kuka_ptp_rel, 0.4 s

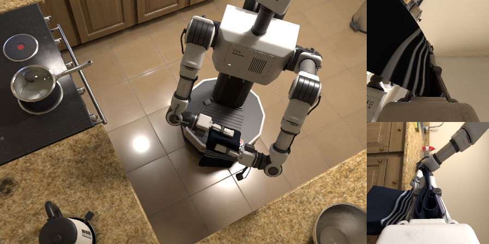R joints 143 -6 107 -87 87 128, 535 -1 1096, 0 100 -9, 3 9 100, 4. L joints 130 -8 93 101 -94 -10, 590 -22 1073, 0 -100 9, 68 6 73, 3. Torso joints 561. Camera 1111 -108 2317, -42 -6 -91, -29 95 8

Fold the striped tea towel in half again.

R: PTP_REL {A1 1.36, A2 -0.18, A3 0.01, A4 -0.14, A5 0.07, A6 22.16}
R: GRIP(5.8)
L: PTP_REL {A1 0.27, A2 -0.60, A3 4.03, A4 -0.01, A5 -0.82, A6 19.61}
L: GRIP(0.0)
